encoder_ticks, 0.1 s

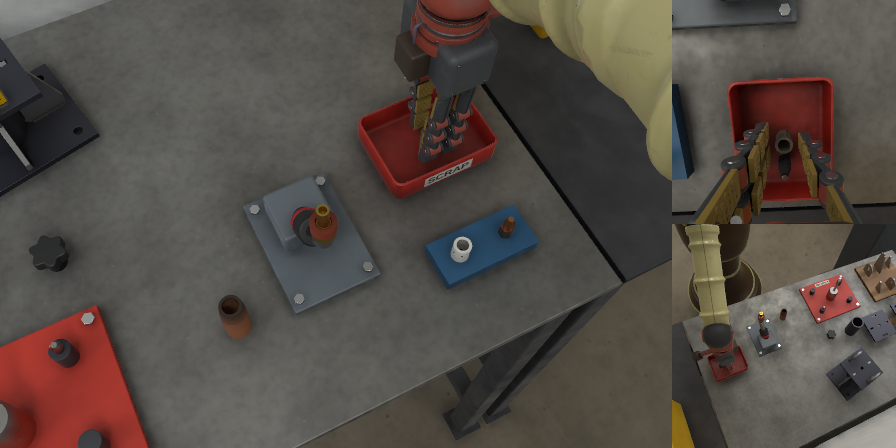R joints -3 50 20 55 0 55 -105, 796 49 37, 0 0 -100, 95 31 0, 31. Torso joints 256. Camera 366 206 714, 43 -5 -90, -14 -99 -1
2008,2614,2275,2671,2051,2674,858,31,256

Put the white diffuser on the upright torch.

2008,2586,2266,2681,2051,2702,859,31,256
